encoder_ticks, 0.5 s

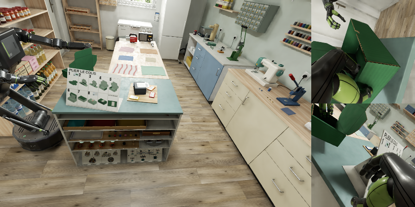R joints -18 47 37 127 83 -64 -21, 392 -343 1013, 36 21 -91, 78 45 42, 47, tips 15 16 125, 21 77 125, 4 78 125, -12 78 121, -28 80 109. L joints 72 13 -43 28 99 -95 -125, 614 102 958, 26 -42 -87, 60 78 -20, 4, tips 16 -29 123, 21 -47 125, 5 -48 125, -13 -48 122, -28 -105 101. Torso joints 442. Base. Camera 1001 -1382 1701, 21 75 -63, 98 -17 12
1844,2584,2474,3495,2994,1321,1809,47,15,16,125,21,77,125,4,78,125,-12,78,121,-28,80,109,2866,2197,1564,2366,3175,969,627,4,16,-29,123,21,-47,125,5,-48,125,-13,-48,122,-28,-105,101,442,0,0,2048

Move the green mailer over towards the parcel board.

1844,2584,2474,3497,2993,1320,1810,47,15,16,124,21,77,125,4,77,125,-12,78,121,-28,80,109,2820,2240,1579,2485,3185,985,693,0,19,-56,112,18,-28,114,5,-38,119,-12,-44,120,-28,-106,101,442,0,0,2048
